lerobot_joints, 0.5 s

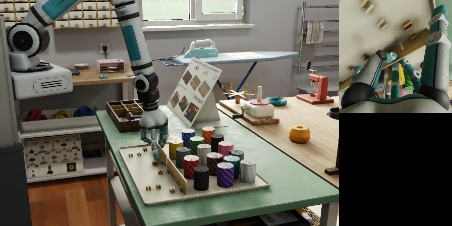R joints 37 43 123 28 6 -46, 419 -255 845, 14 -5 -99, 93 -33 15, 0, tips 0 -7 145, 101 -33 139, 5 7 147, -6 7 147, -99 -32 140. Torso joints 780. Base. Camera -382 -1441 1396, 56 78 -28, 81 -59 -1
{"j1.pos": 37.1, "j2.pos": 43.2, "j3.pos": 123.2, "j4.pos": 28.2, "j5.pos": 6.1, "j6.pos": -45.8, "grip.pos": 0, "thumb_x.pos": 0.0, "thumb_y.pos": -6.6, "thumb_z.pos": 145.0, "index_x.pos": 100.7, "index_y.pos": -32.8, "index_z.pos": 139.4, "middle_x.pos": 5.5, "middle_y.pos": 6.9, "middle_z.pos": 147.1, "ring_x.pos": -5.6, "ring_y.pos": 6.8, "ring_z.pos": 147.0, "little_x.pos": -98.5, "little_y.pos": -31.9, "little_z.pos": 140.4, "t1.pos": 780.0, "forward.pos": 0.0, "left.pos": 0.0, "turn_left.pos": 0.0}

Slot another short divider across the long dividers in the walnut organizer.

{"j1.pos": 37.2, "j2.pos": 41.8, "j3.pos": 123.7, "j4.pos": 25.6, "j5.pos": 6.8, "j6.pos": -43.2, "grip.pos": 12, "thumb_x.pos": 0.0, "thumb_y.pos": 17.7, "thumb_z.pos": 126.1, "index_x.pos": 100.3, "index_y.pos": -32.7, "index_z.pos": 140.0, "middle_x.pos": -10.2, "middle_y.pos": -13.8, "middle_z.pos": 127.3, "ring_x.pos": 10.5, "ring_y.pos": -13.8, "ring_z.pos": 127.5, "little_x.pos": -93.2, "little_y.pos": -30.1, "little_z.pos": 144.0, "t1.pos": 780.0, "forward.pos": -0.1, "left.pos": 0.1, "turn_left.pos": 0.0}
